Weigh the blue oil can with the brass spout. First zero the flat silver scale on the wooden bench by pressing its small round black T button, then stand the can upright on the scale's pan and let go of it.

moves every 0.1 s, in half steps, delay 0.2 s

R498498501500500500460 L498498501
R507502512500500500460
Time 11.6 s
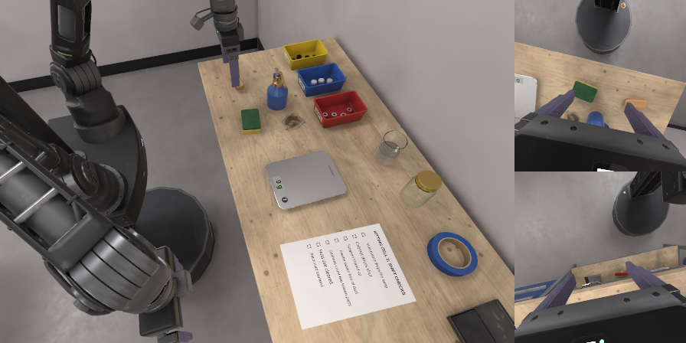C558 R462642267500600500472500596110e394562315 L477642432500600500472500596110e393568431

R519508531500500500460
R533516550 L496500502
R547522568
R555524577499500498460
R556524579499500498460
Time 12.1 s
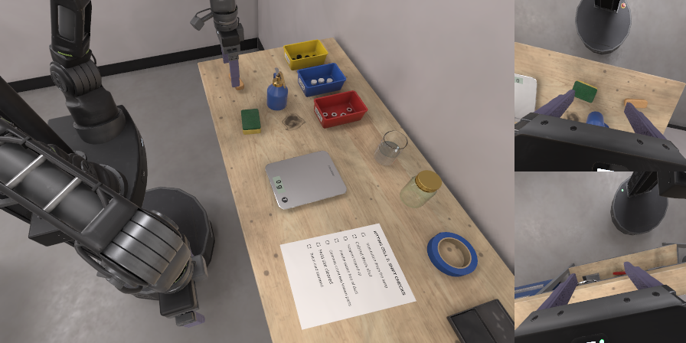C558 R470646277499600500472500596094e395562313 L477642432500600500472500596110e393568431

R554524580502500499460
R556524579502500499460
R556524576499500498460
R556524579501500497460
R556524579502500499460
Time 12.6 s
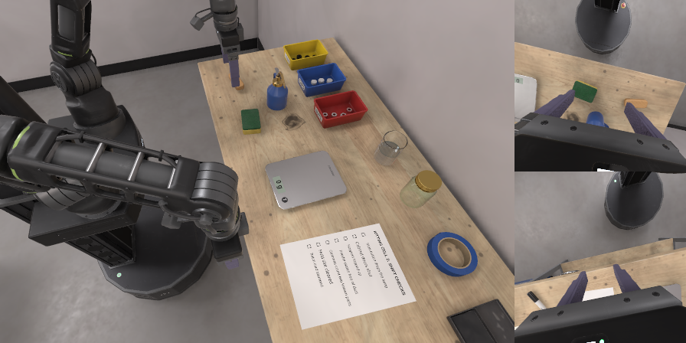C558 R486653298499600499473500596049e404568302 L477642432500600500472500596110e393568431

R556524579500500500460e568548462
R556524579e572550473
R555524577501500497500e572542498
R554528576e569532523
R555532577e566526540
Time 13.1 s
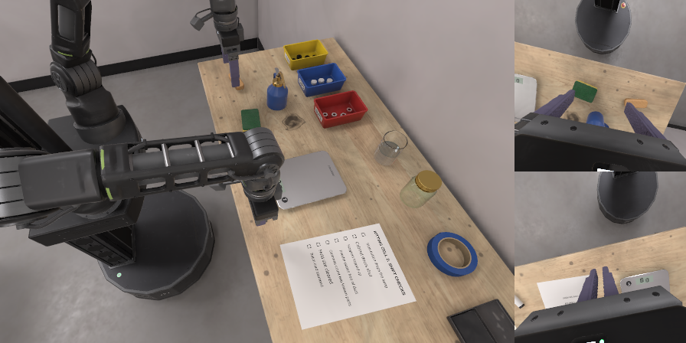C558 R504661322499600500473500596000e423580294 L478642432500600500472500596110e393568431

R553538574e565528545
R548546570e561532547
R539552556e552532538
R527552538e537530523
R515544519e524524510
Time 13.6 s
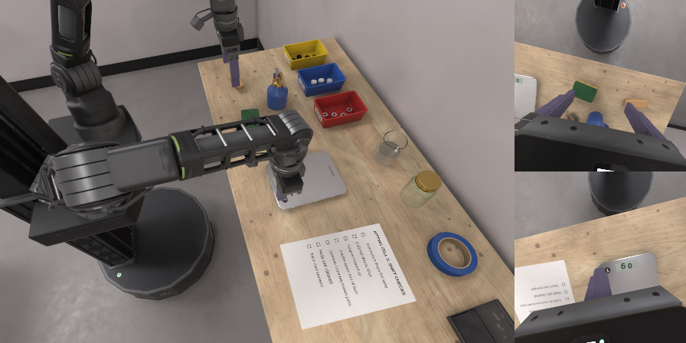C558 R516673339499600500473500596000e440589306 L478642432500600500472500596110e393568431

R506532508
R501516502
R498506501
hold
hold
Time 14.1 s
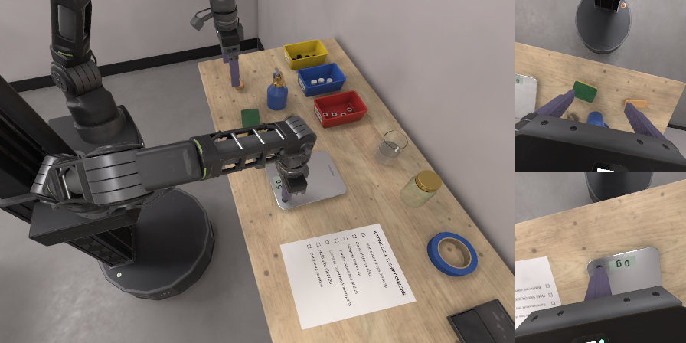C558 R519681342500600500473500596000e444593307 L477642432500600500472500596110e393568432

hold
hold
hold
R496496500
R496494500
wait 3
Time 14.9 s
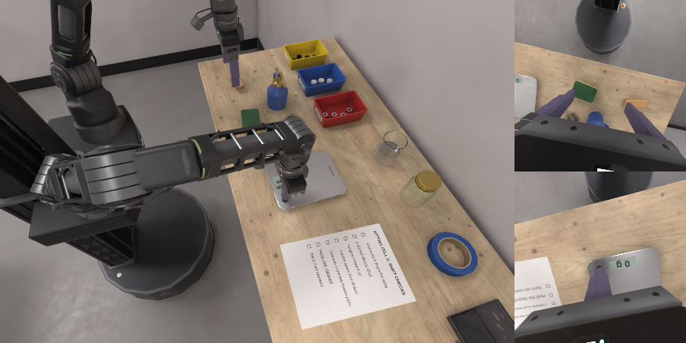C558 R519680342500600500473500596000e444592307 L477642432500600500472500596110e393568431

R498502501
R498506501
R497508499
R497508499
R498508501
R498508501
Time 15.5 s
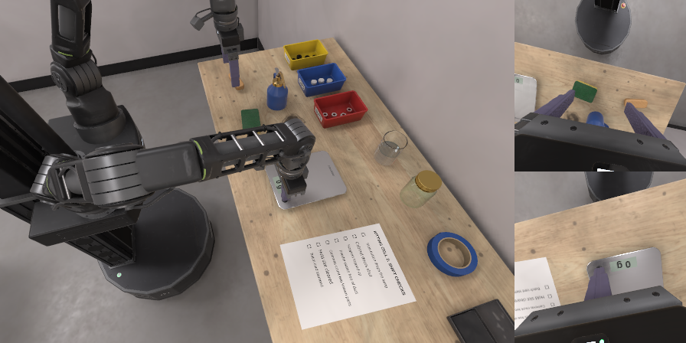C558 R519682342500600500473500596000e444593307 L477642432500600500472500596110e393568431

R498508501
R497506499
R497506499
R498506501
R498506501
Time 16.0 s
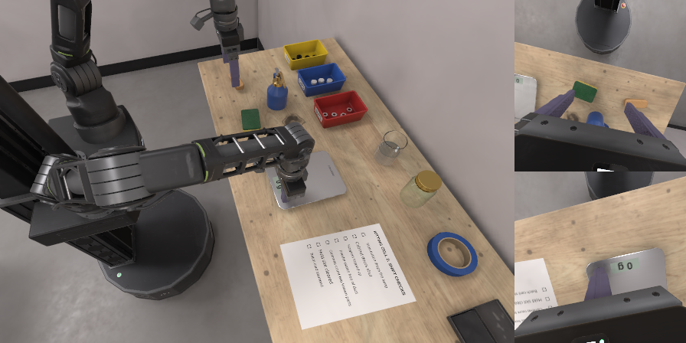C558 R519685342500600500473500596000e445593307 L477642432500600500472500596110e393568431

R498508501
R498498501
hold
hold
hold
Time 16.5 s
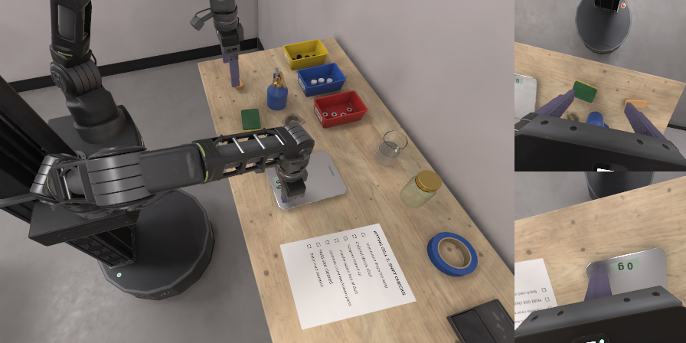C558 R519685342500600500473500596000e445594307 L478642432500600500472500596110e393568431

hold
hold
R498476501
R498456501
R498464501
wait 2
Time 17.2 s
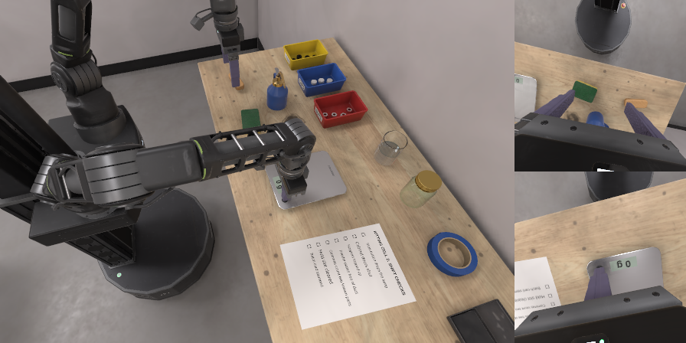C558 R519679342500600500473500596000e443592307 L477642432500600500472500596110e393568431

hold
R493494526503496494540 L483498523
R486492555509490486540 L466498547
R481488583514486479540 L452498571
R479486602515484474540 L443498585
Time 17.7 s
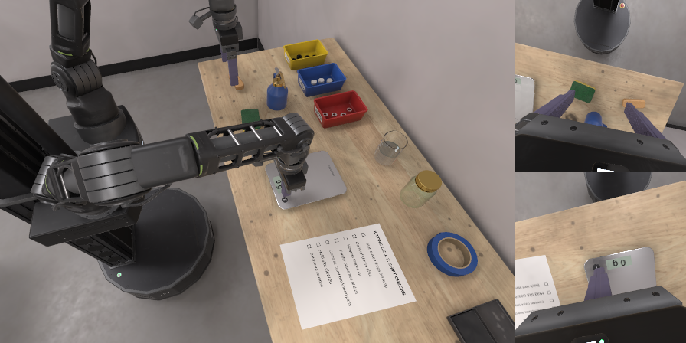C558 R518678347505600503469498595000e441589307 L474642437500600500472500596110e390567434

R478486609517482473540 L437498590
R479484611519480472540e479478502 L439500589
R478484609519480472540e484482504 L446500578
R478484609519482472540e488484511 L456498566
R478484609519482472540 L466498547
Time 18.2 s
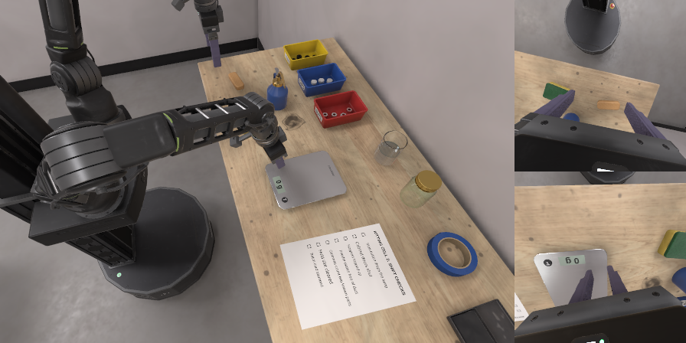C558 R513675376528594521452494588041e435582309 L459642460500600500472500596110e376564445

R477484610519482472540 L476498531
R478482609519482472540 L488498516
R479482606519482472540 L496498505
R481484592516484475533
R483486579514486479500
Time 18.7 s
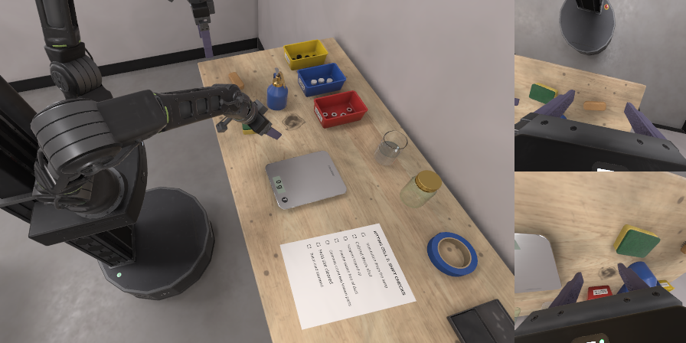C558 R507670409546577544435495576090e433577317 L454642468500600500472500596110e372564448

R487490570513488482500
R489494569511488483500e521514523
R492496570511488483500
R503496557511490483500
R508496541509494486500
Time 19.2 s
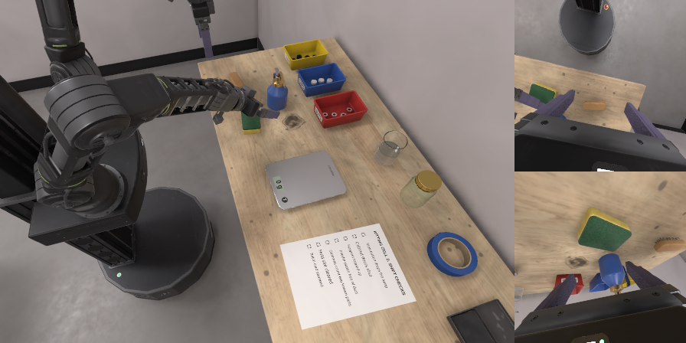C558 R504669429552563558426499567110e436579326 L454642468500600500472500596110e372564448

R507496521505498493500
R501498506504498498500
hold
hold
hold
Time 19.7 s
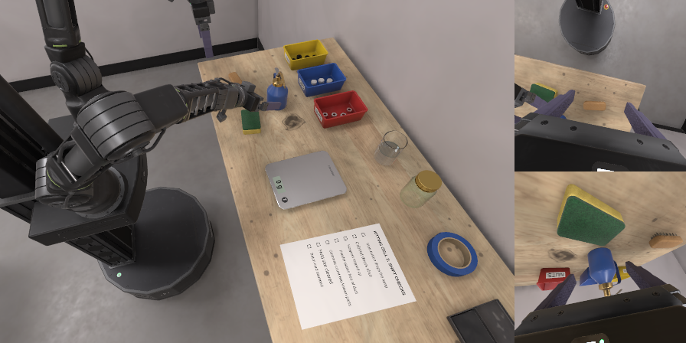C558 R505669433553559561424500565110e442584325 L454642468500600500472500596110e372564448

hold
hold
R499500498 L496498497
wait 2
R515512519
R534526543
R546536557
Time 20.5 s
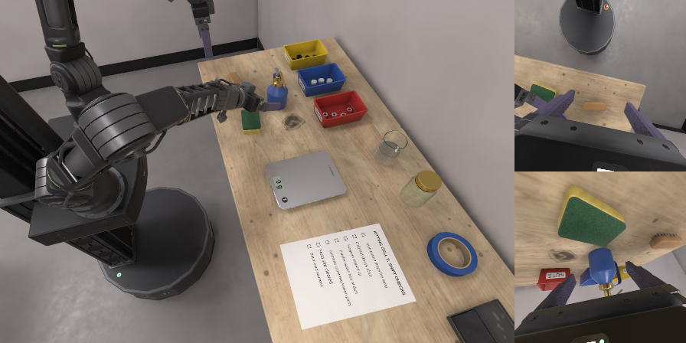C558 R506669434553559561424500565110e443586326 L454642468500600500472500596110e372564448

R548538561
R541534551e525544559
R531524538501502497460e514532547
R522514525501502497460e510524531
R514508513500500500460
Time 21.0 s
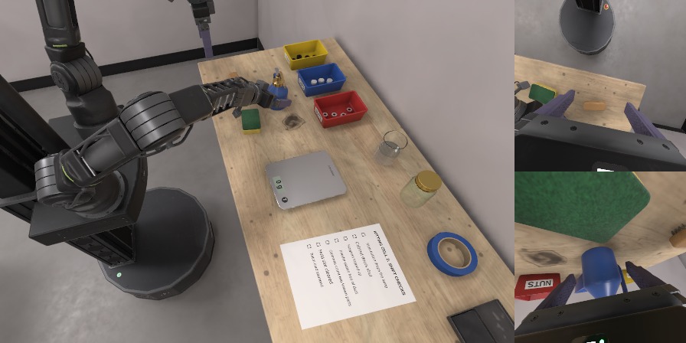C558 R518680448553559561424500565110e451597341 L454642468500600500472500596110e372564448

R506502503
R499498503502500499460
R497498499502500499460
R499498498500500500460
R499498498500500500460
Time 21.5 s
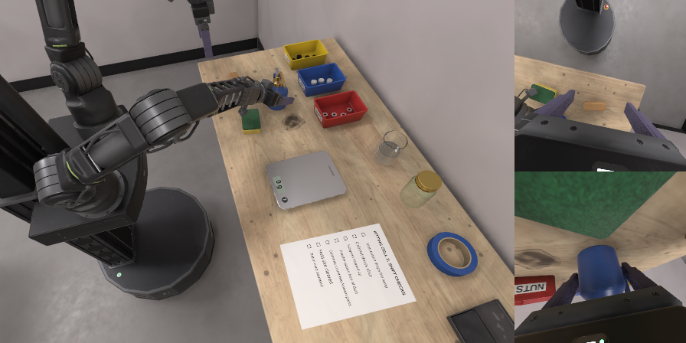C558 R520681451553559561425500566079e452599343 L454642468500600500472500596110e372564448

R499498498500500500490
R499498498500500500490
R499498498499500498490
hold
hold
hold
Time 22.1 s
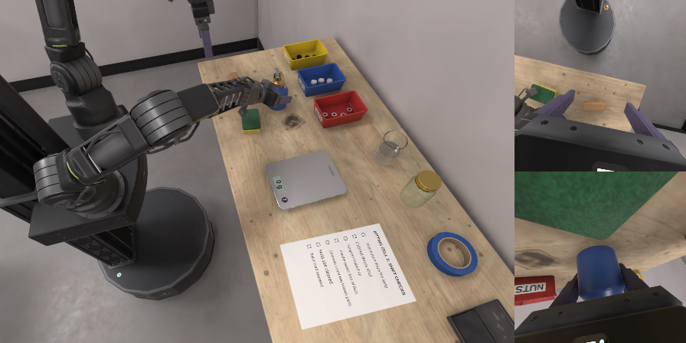C558 R520681451553559561424500566076e452599344 L454642468500600500472500596110e372564448

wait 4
R499476498
R501454493
R505434475500502500500
R511430449500506500500
R518452423500506500500
R523480406500506500500
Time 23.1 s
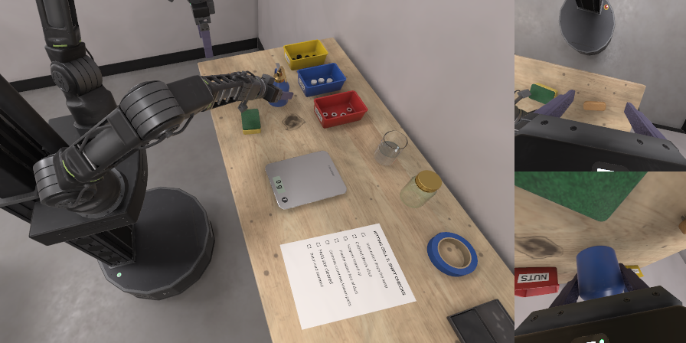C558 R522670446555559560426501567076e445589341 L454642468500600500472500596110e372564448

R526496400500508500500
R526498400500508500500
R524498401500506500500
R524498401500506500500
R524498404500508500500
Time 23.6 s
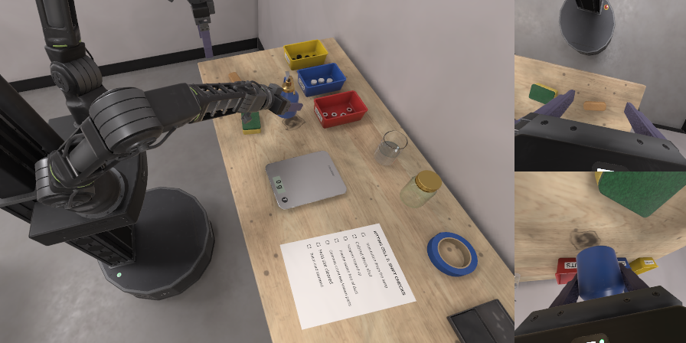C558 R529667420558559556430501572076e443585325 L454642468500600500472500596110e372564448

R525498403500508500500 L497498499
R525498403500506500500
R524498401500506500500
R523498402500508500500
R524498404500508500500
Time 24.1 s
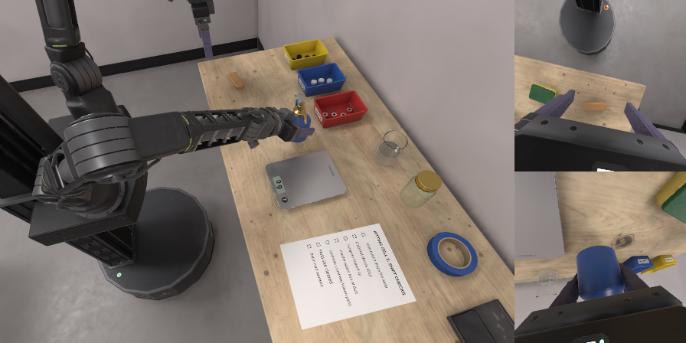C558 R536668396561559553435500576076e438584311 L454642468500600500472500596110e372564448

R524498404500506500500
R523504406500506500500e489504472
R520516426500506500500
R512528450500504500500
R507528474
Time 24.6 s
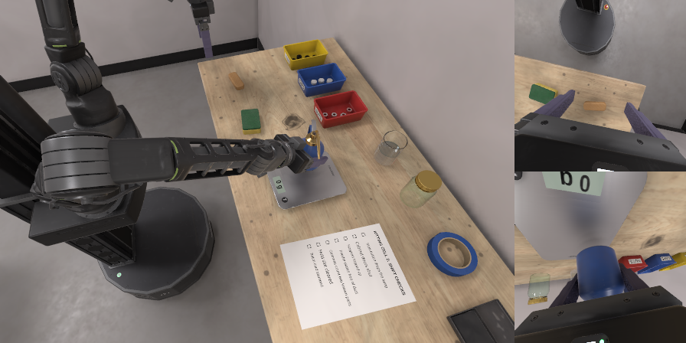C558 R543670368564559549440500580076e435585302 L454642468500600500472500596110e372564448

R501522488500502500500
R496510497
hold
hold
hold
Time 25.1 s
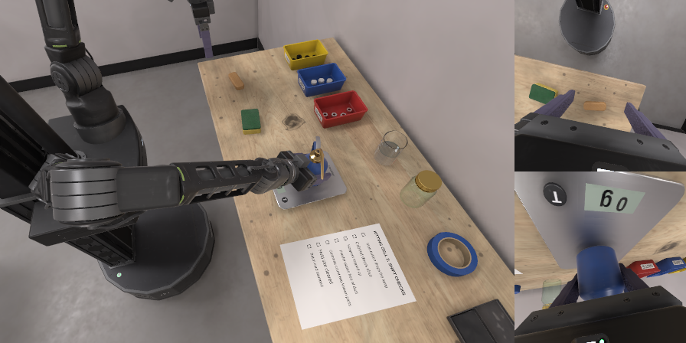C558 R544675364565559548441500581076e436589298 L454642468500600500472500596110e372564448

hold
hold
R496496502
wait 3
R497498499
R497502499
R497506499
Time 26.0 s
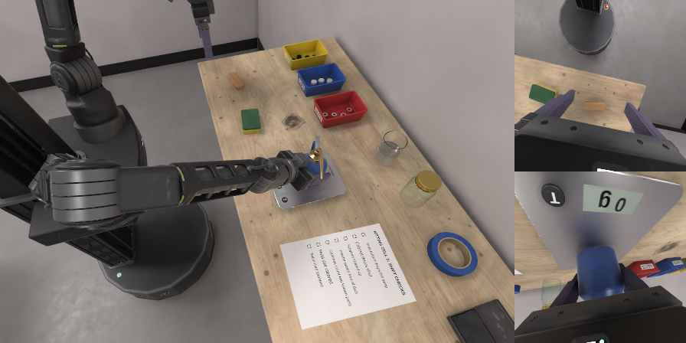C558 R544675365565559548441500581076e436589298 L454642468500600500472500596110e372564448

R496506502
R496506502
R497504499
R497504499
R497508499
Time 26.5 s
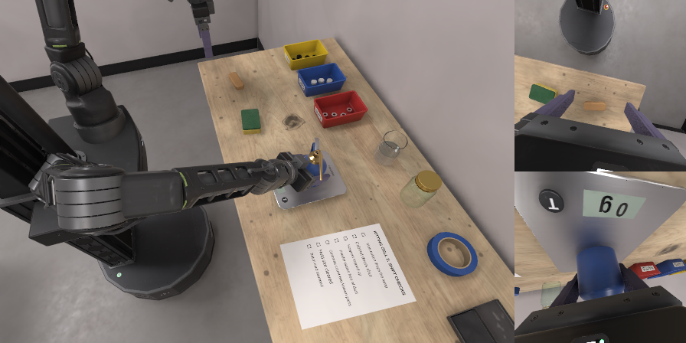C558 R544677365565559548441500581076e437592296 L454642468500600500472500596110e372564448

R497498499500500500500
hold
hold
hold
hold
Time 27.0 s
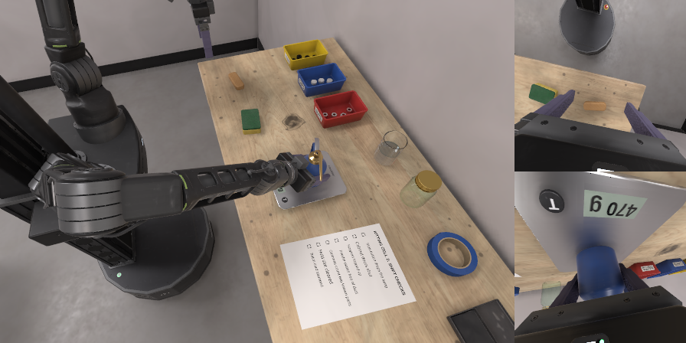C558 R544677365565559548441500581076e437592295 L454642468500600500472500596110e372564448

hold
R497498499500500500534
hold
hold
hold
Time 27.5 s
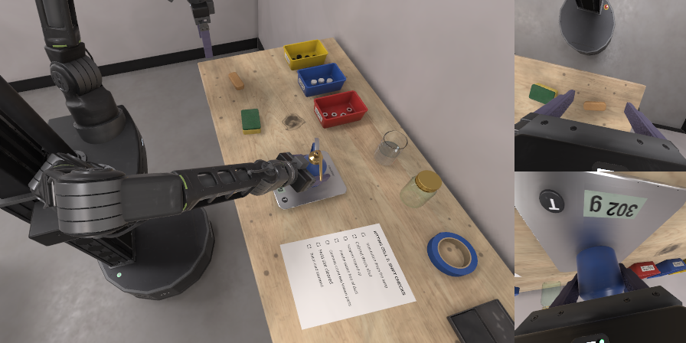C558 R544677365565559548441500581076e437592295 L454642468500600500472500596110e372564448

hold
hold
hold
hold
R494496497
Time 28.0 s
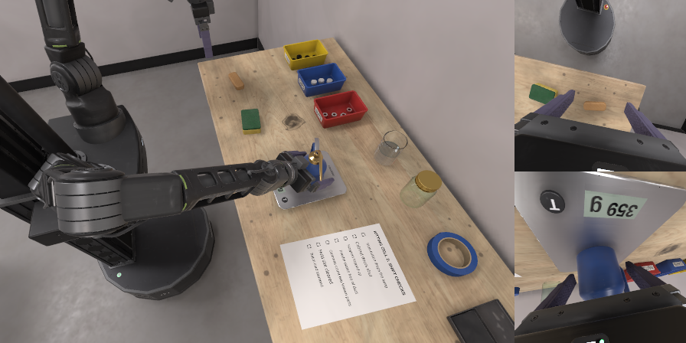C558 R544677365565559548441500581110e437592295 L454642468500600500472500596110e372564448

R475484484
R456470469
R437456454
R425450445
R420448443
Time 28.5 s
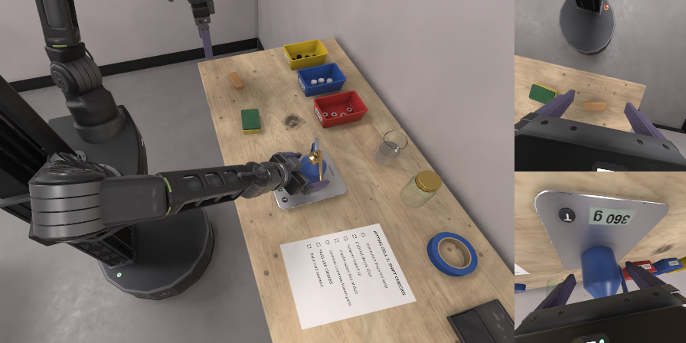C558 R535671358565559548441500581110e428586291 L454642468500600500472500596110e372564448

R423450448e407444508
R437460459
R455476472
R476488488
hold
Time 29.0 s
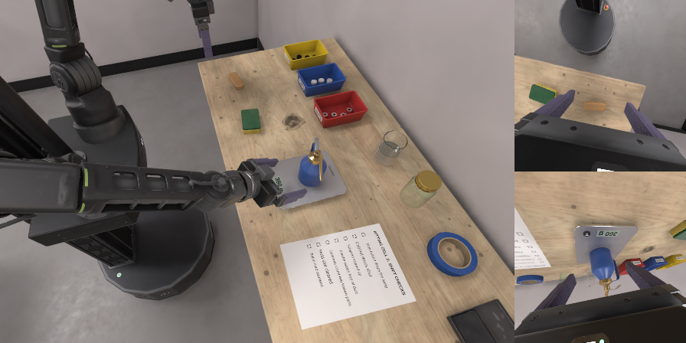C558 R518660345565559548441500581110e406572294 L454642468500600500472500596110e372564448

hold
hold
hold
hold
hold
